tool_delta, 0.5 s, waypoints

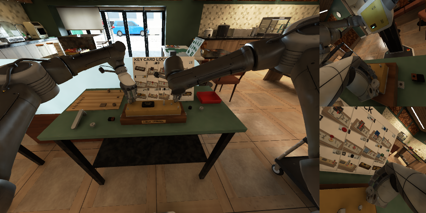R 99 346 522, 0 100 0, 53 0 85, 20, tips 15 30 134, 26 68 134, 6 65 135, -11 46 60. L -173 348 510, 0 100 0, -69 0 72, 19, tips 15 -31 134, 26 -69 137, 6 -65 136, -11 -47 60. Base. Camera 443, 0 62 79, 100 0 0

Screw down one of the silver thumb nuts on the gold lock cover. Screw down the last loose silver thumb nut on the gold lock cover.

R501500497500500428514t499495500i500507501m500510500r500499506 L501501498499500428518t499507501i499492499m501486499r500501506 B500500500
